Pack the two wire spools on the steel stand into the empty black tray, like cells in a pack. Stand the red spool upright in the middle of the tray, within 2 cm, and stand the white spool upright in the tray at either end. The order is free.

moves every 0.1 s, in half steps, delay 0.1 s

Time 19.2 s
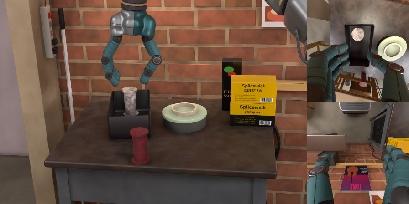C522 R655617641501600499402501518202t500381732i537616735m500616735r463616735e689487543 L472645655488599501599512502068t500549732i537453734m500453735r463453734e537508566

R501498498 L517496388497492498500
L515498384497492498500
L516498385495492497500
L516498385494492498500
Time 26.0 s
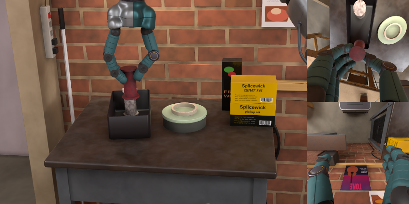C522 R655617641501600500402501518202t500381732i537616735m500616735r463616735e689486543 L472635642490599497599510505025t500527732i537474735m500474735r463479733e538500559

L486512583503508502500
L493518556505506503500
L498520528
L500510507
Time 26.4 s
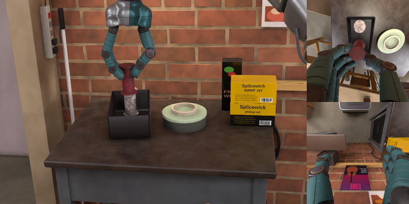C522 R655617642501600500402501518202t500381732i537616735m500616735r463616735e689486543 L470639655490599497599510501025t500527732i537474735m500474735r463479733e536512568

L501500498
hold
hold
L502510497503502499500
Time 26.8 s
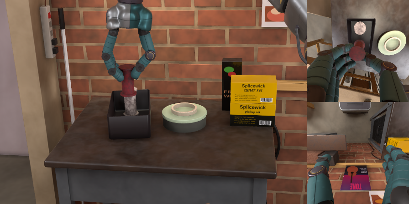C522 R655617641501600500402501518202t500381732i537616735m500616735r463616735e689486543 L470639655489599499599511501025t500527732i537474735m500474735r463479733e537512568

L499528497
L499550494503502499500
L502566497
L502574497
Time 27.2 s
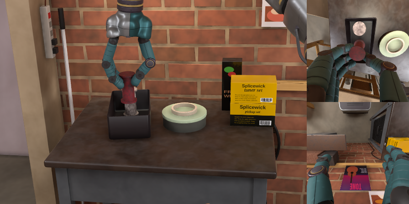C522 R655617641501600500402501518202t500381732i537616735m500616735r463616735e689487543 L470650655490599500599510500025t500527732i537474735m500474735r463479733e535516570

L502574497
L502560497
L503544495
R503496495 L502526497
